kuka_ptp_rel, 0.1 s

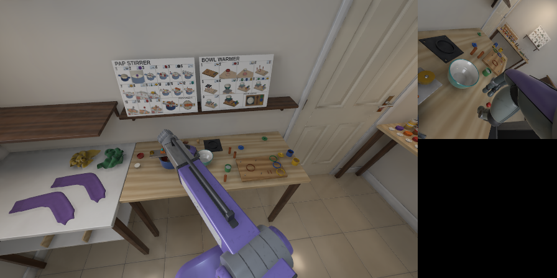R joints -7 84 141 -34 -102 110, 633 -34 142, -7 0 -100, -28 -96 2, 31, tips 15 25 122, 24 71 123, 6 70 123, -8 32 78, -18 32 70. Torso joints 708. Base. Camera 31 136 892, 66 -31 -69, -43 -90 0

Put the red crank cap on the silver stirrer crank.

PTP_REL {A1 0.61, A2 -1.11, A3 -15.7, A4 0.40, A5 0.43, A6 2.03}
GRIP(31.1)
